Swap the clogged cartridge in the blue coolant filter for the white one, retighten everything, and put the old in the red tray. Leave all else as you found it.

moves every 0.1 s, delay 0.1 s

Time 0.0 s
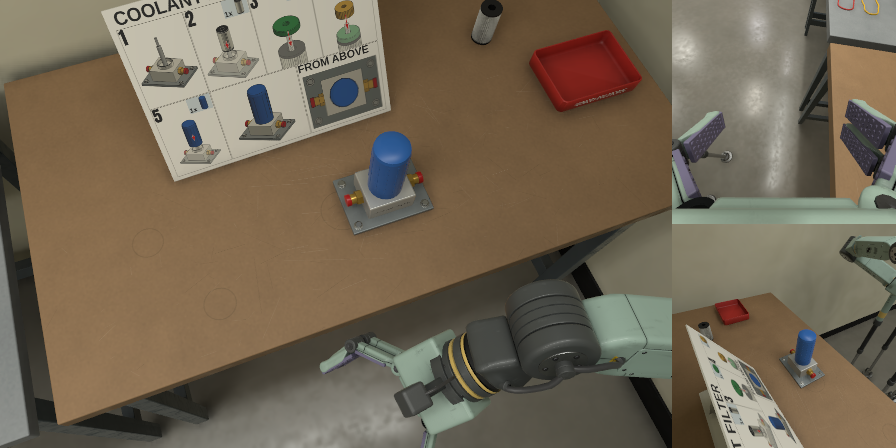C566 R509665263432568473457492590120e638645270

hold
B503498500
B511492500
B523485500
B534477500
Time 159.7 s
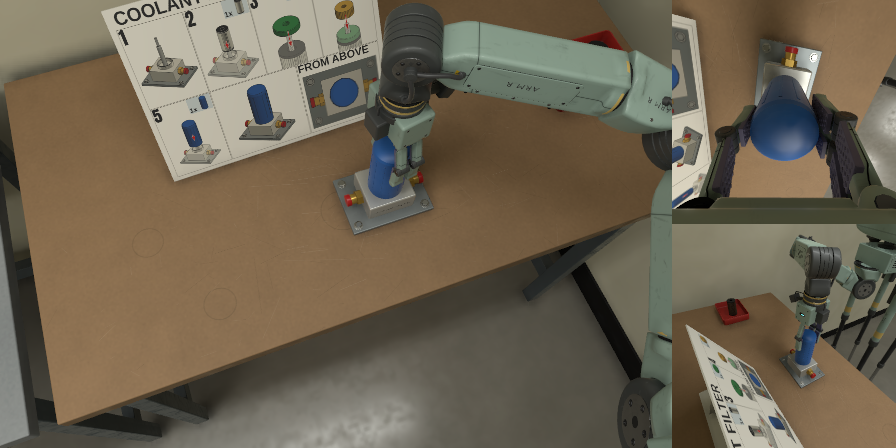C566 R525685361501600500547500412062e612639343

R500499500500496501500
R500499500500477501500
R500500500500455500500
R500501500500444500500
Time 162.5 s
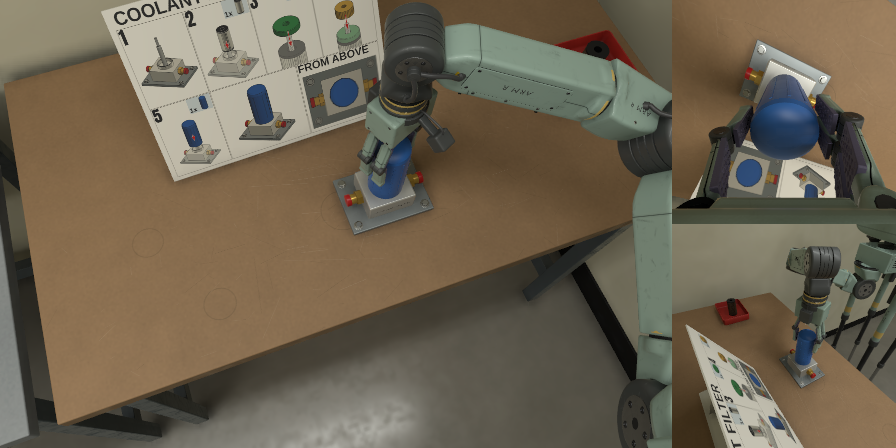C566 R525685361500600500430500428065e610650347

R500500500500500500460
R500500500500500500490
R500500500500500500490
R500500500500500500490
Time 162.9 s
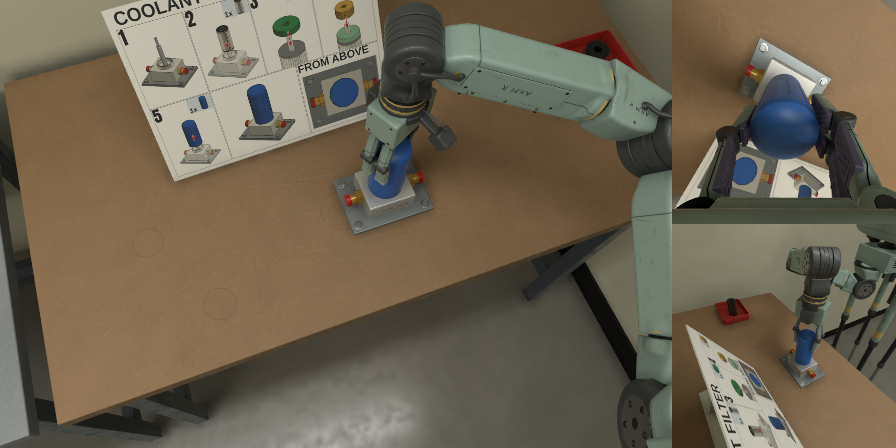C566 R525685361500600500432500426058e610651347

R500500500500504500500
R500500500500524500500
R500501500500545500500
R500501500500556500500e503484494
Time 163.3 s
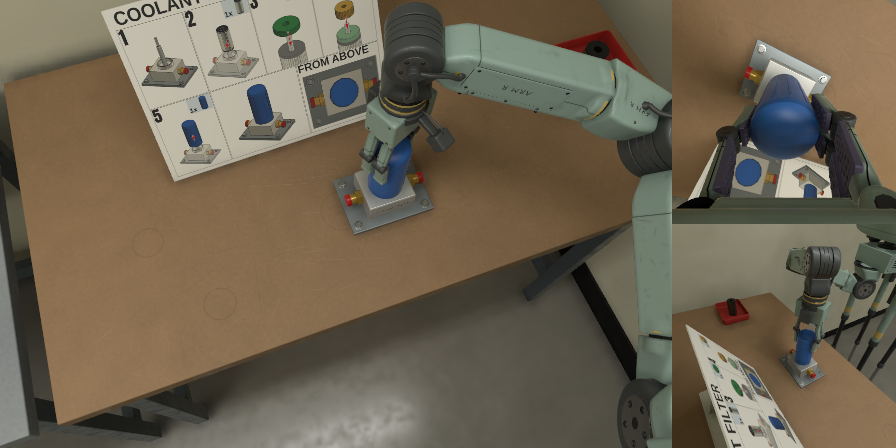C566 R525685361500600500423500436058e611650347

R500501500500558500500
R500501500500559500500
R500500500500560500500
R500500500500559499500e500489495
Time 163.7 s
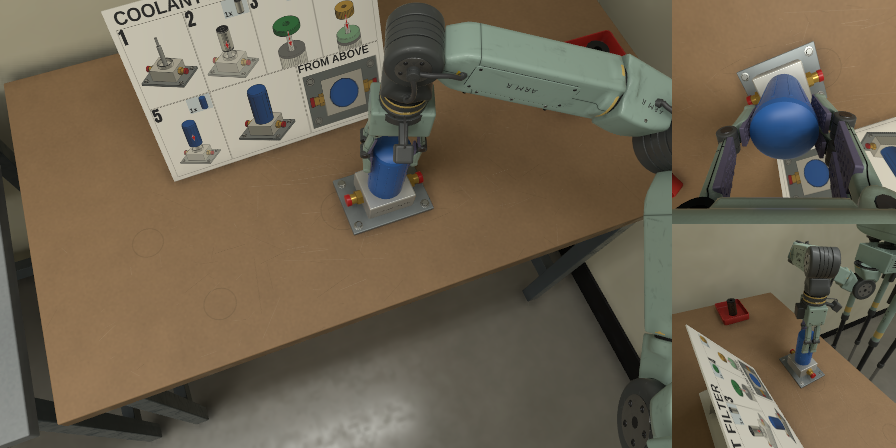C566 R525685361500600500403500523058e612642344

R500500500500558499500e499497499
R500500500500558500500
R500500500500559500500e499502501
R500500500500559500500
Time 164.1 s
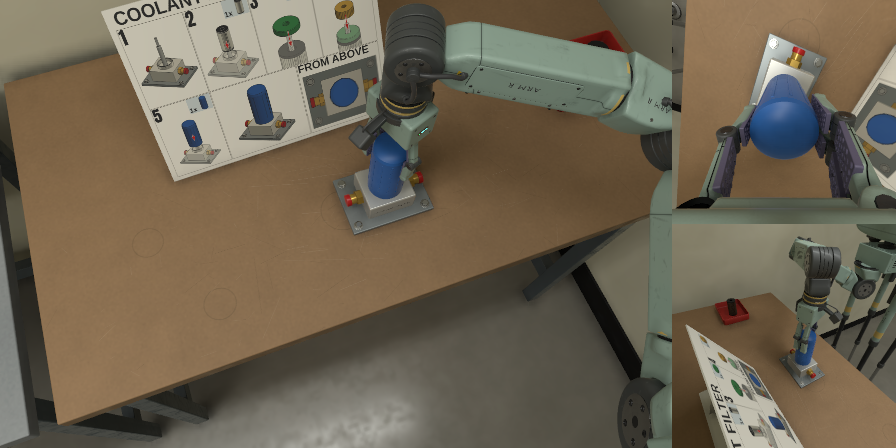C566 R525685361500600500443500582058e613640343

R499500500499560500500e498504502
R499500500499559500500
R499500501499559500500e499502501
R500500501499559500500e499502501
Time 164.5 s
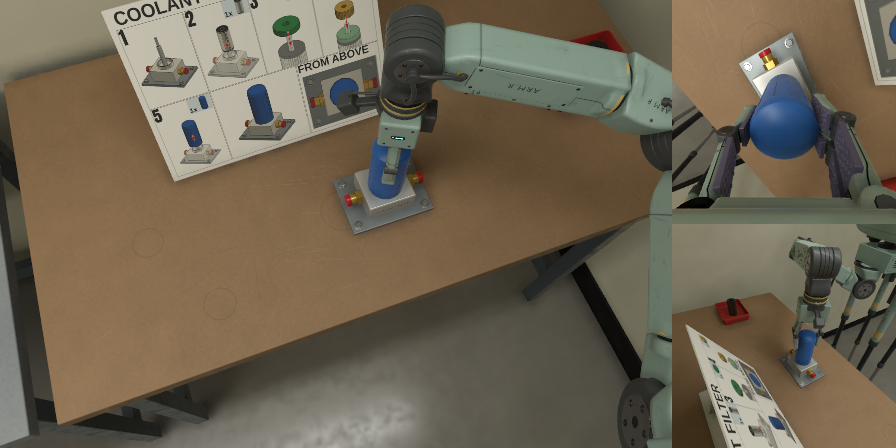C566 R525685361500600500524500597058e612640343

R500500501499558500500e499501500
R500500501500558500500e500502501
R500500501500560500500
R500500501500559500500e500502501
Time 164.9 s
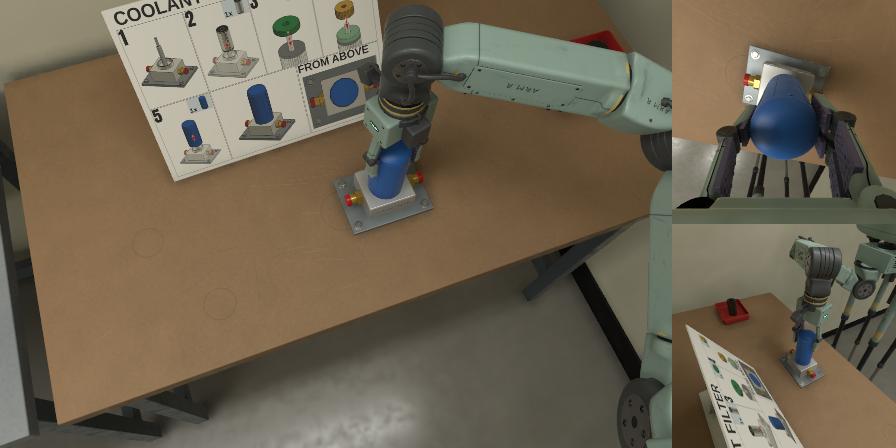C566 R525685360500600500593500537058e612640343

R500500501500560500500
R500500500500561500500e500505502
R501500501501562500500
R500500499499554501500e501498499
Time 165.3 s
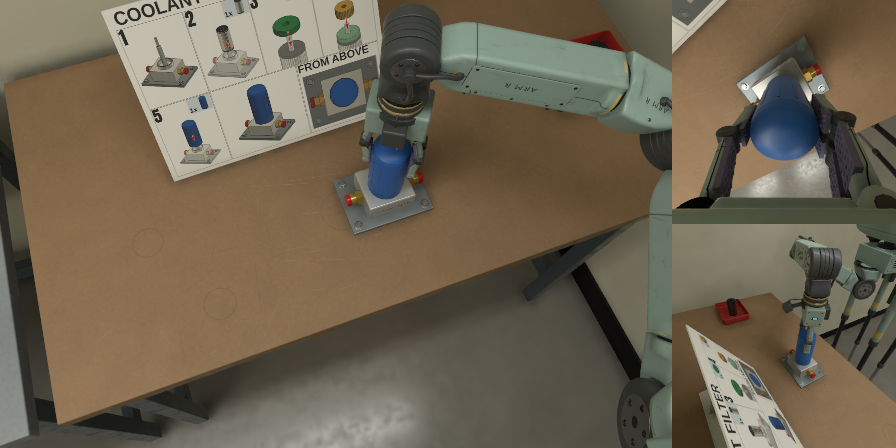C566 R525685361501600500591499458059e612641343

R501500501500546500500e501502501
R499500499500534501500
R499500499500529500500e500500500
R501500500500524500500
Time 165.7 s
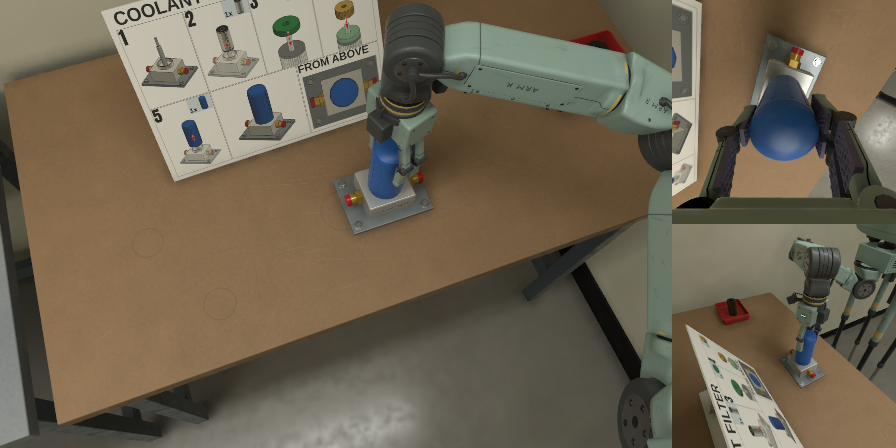C566 R525685361500600500554500416059e612641343

R500500500500521500500
R499500500500514500500
hold
hold
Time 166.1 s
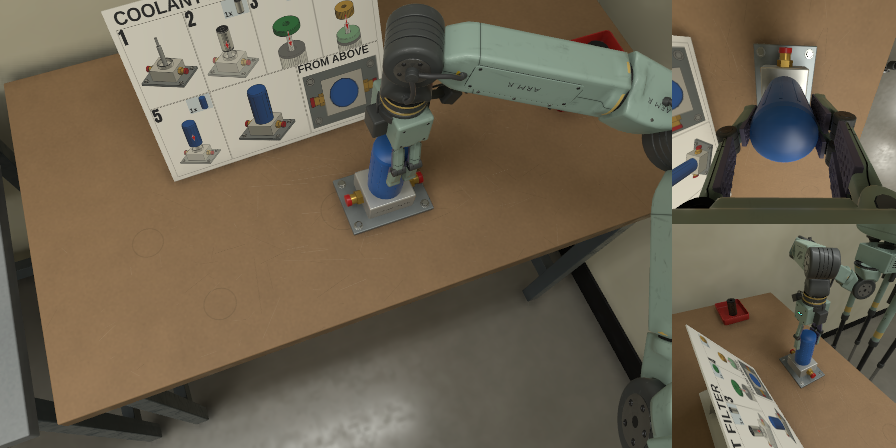C566 R526685361501600500536500407058e612640343

R499500500500504501527
hold
hold
hold
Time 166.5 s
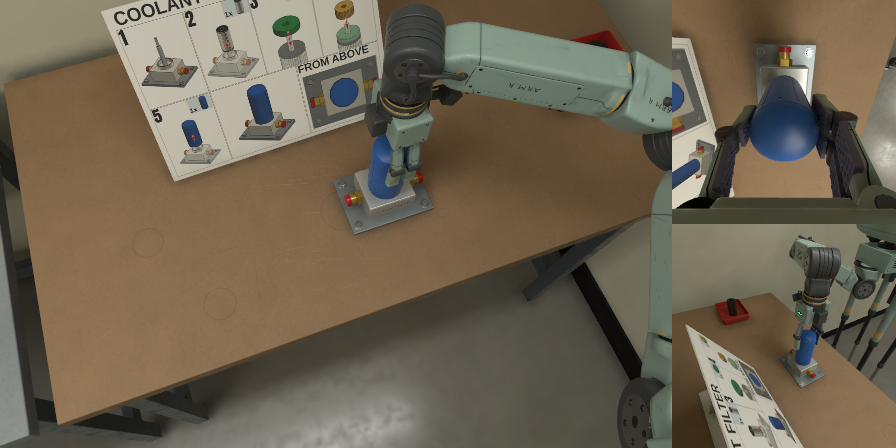C566 R525685361500600500534500406065e612640343

hold
hold
R500498500
R500491500
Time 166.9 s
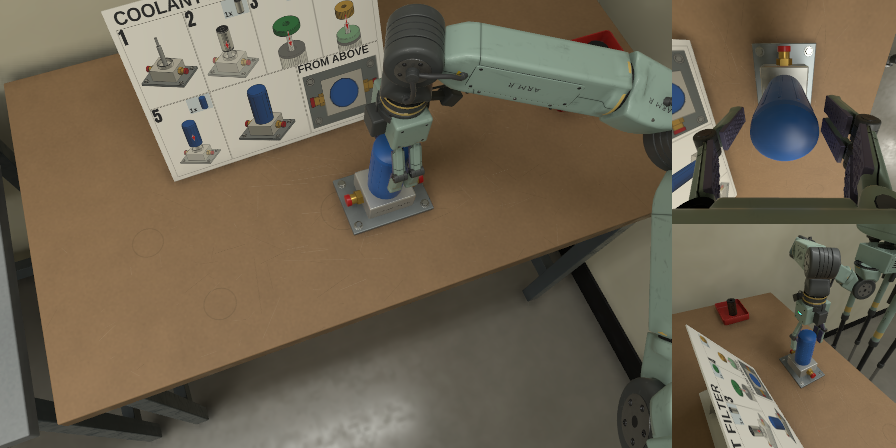C566 R525685361500600500533500405085e613640343

R500481499
R500471499
R502463498502498501500
R507462491507491505500e514488493
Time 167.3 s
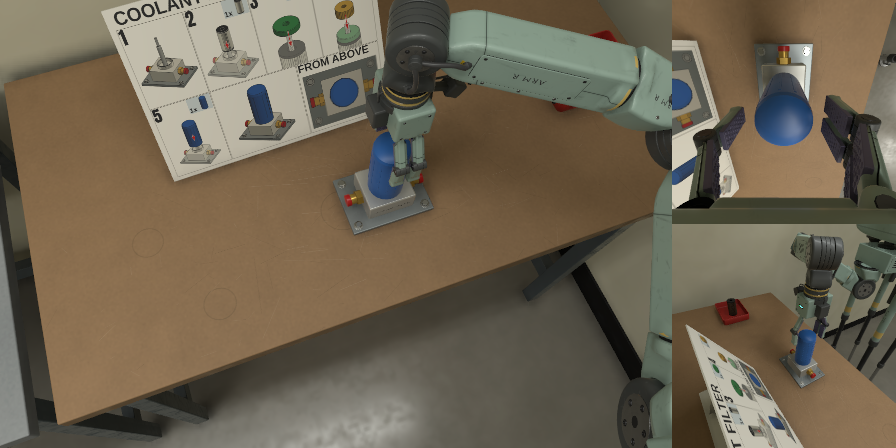C566 R525676361499600500533500405085e612635340

R514464483514483509500e532498496
R520469478519477511500e547503495
R522472476522476512500e551503492
R518479479519480509500
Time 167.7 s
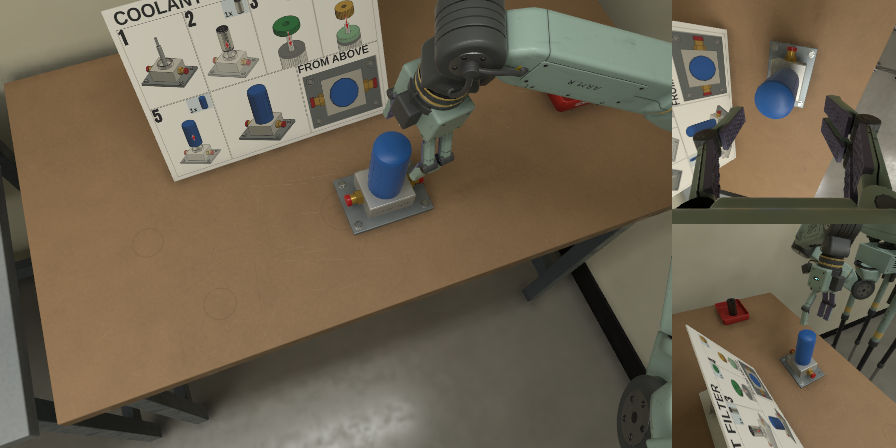C566 R531662354484597520554525419085e629635338

R512487485514486505500
R505494493507493502500
hold
hold
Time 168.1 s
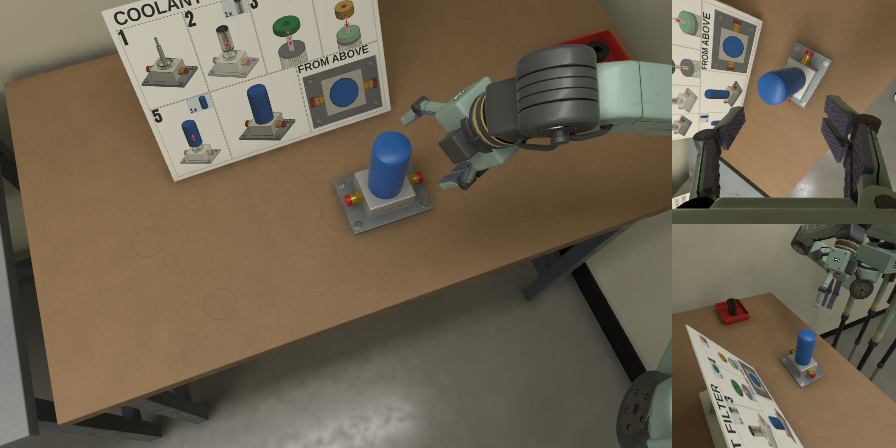C566 R536657348473590533563543436085e636635336

hold
hold
hold
hold
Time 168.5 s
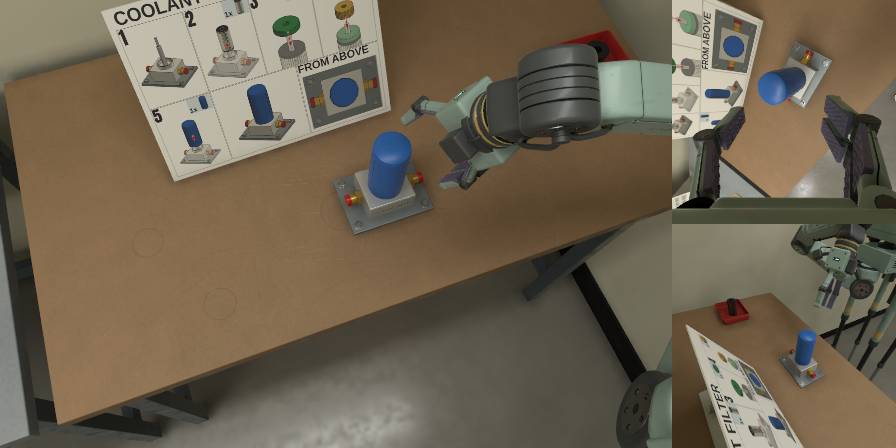C566 R536657348473591532563542435085e636635336

hold
hold
hold
hold
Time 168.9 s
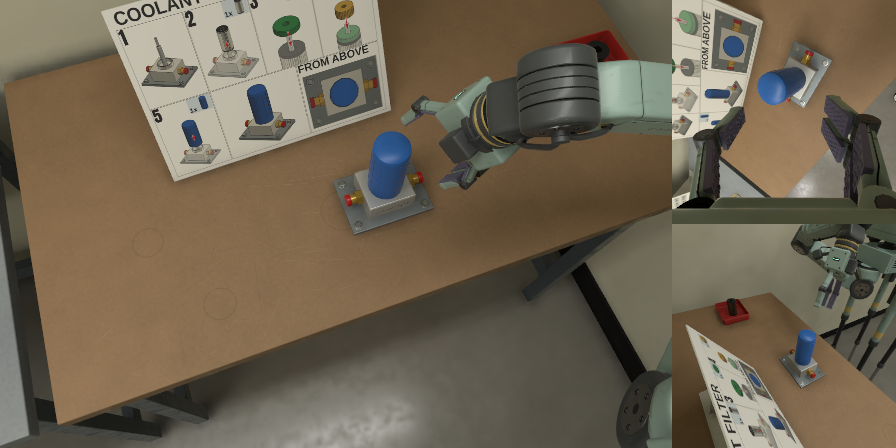C566 R536657348473591532563542435085e636635336

hold
hold
hold
hold
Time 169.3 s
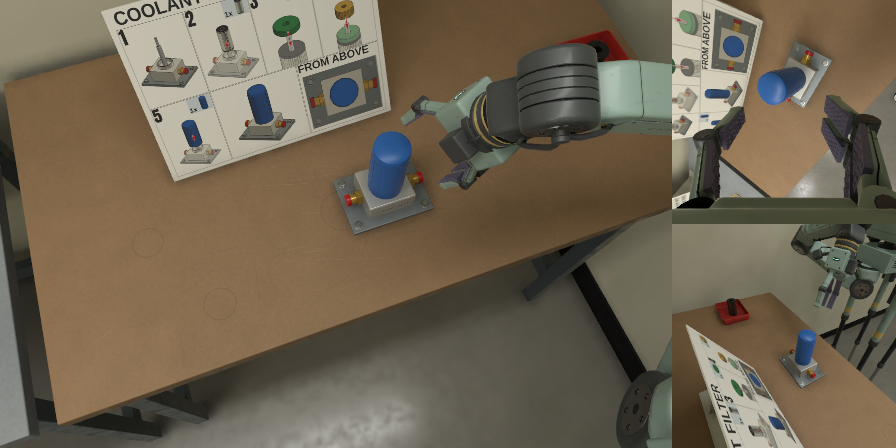C566 R536657348473591532563542435085e636635336

done
